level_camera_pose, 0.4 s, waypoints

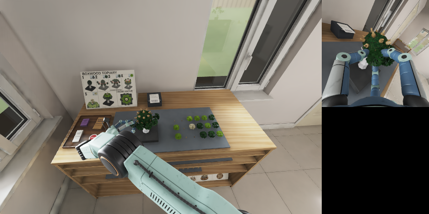R -166 577 493, 75 3 66, 66 0 -75, 32, tips 0 -24 146, 20 12 146, -22 13 146. Base. Head -20 42. Camera 1526, 0 67 74, 100 0 0
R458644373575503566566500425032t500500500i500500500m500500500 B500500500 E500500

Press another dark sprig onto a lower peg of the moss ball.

R459644374575503566566500425017t500518492i477486487m523487488 E501500
